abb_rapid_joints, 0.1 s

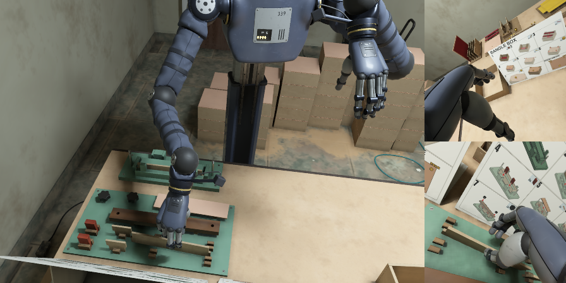R joints 31 29 -24 73 14 -64 39, 643 -354 75, 0 0 -100, 92 -39 0, 27, tips 15 26 125, 23 68 126, 6 67 125, -10 40 66, -21 39 60. L joints 78 14 -45 97 41 -115 51, 576 61 463, 0 0 -100, -100 0 0, 96, tips 15 12 123, 21 -106 124, 4 -106 125, -13 -107 122, -28 -104 102. Torso joints 793. Base. Camera 1207 -367 902, -75 13 -65, 14 99 3
T_ROB_R: MoveAbsJ [31.0,29.2,-24.3,73.5,14.1,-64.4,39.0], vmax, fine, tool0;
T_ROB_R: g_MoveTo 26.7;
T_ROB_R: Set_thumb [15.5,25.8,124.9];
T_ROB_R: Set_index [23.4,67.6,125.7];
T_ROB_R: Set_middle [6.1,67.3,125.1];
T_ROB_R: Set_ring [-10.0,40.0,66.1];
T_ROB_R: Set_little [-21.1,38.7,59.7];
T_ROB_L: MoveAbsJ [77.8,14.2,-44.7,96.9,40.7,-114.9,51.2], vmax, fine, tool0;
T_ROB_L: g_MoveTo 96.0;
T_ROB_L: Set_thumb [15.1,12.0,123.1];
T_ROB_L: Set_index [21.1,-105.7,124.2];
T_ROB_L: Set_middle [4.0,-106.2,125.3];
T_ROB_L: Set_ring [-12.5,-106.9,121.5];
T_ROB_L: Set_little [-28.1,-104.4,102.2];
Set_torso [792.6];
Set_base [0.0,0.0,0.0];

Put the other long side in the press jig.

T_ROB_R: MoveAbsJ [30.6,29.6,-24.1,73.7,14.3,-64.2,38.9], vmax, fine, tool0;
T_ROB_R: g_MoveTo 27.0;
T_ROB_R: Set_thumb [15.4,25.9,124.9];
T_ROB_R: Set_index [23.9,67.9,126.2];
T_ROB_R: Set_middle [6.1,67.5,125.4];
T_ROB_R: Set_ring [-10.1,39.5,65.9];
T_ROB_R: Set_little [-20.8,38.6,59.7];
